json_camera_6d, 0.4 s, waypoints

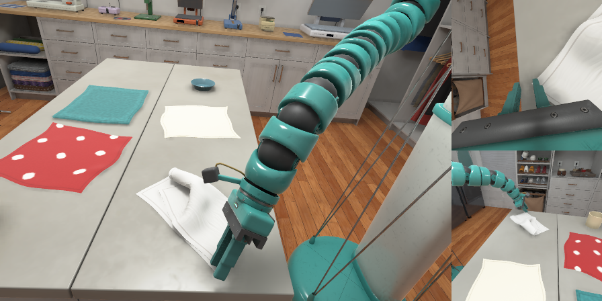R -10 195 456, -45 89 8, -20 -18 96, 26. Camera 1317, 10 -83 -54
{"arm": {"position": [-0.010, 0.195, 0.456], "rotation": [-0.870, -0.421, -0.257, -0.196, -0.182, 0.963], "gripper": 0.026}}

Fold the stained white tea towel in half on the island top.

{"arm": {"position": [0.001, 0.160, 0.444], "rotation": [-0.865, -0.424, -0.269, -0.206, -0.188, 0.960], "gripper": 0.054}}
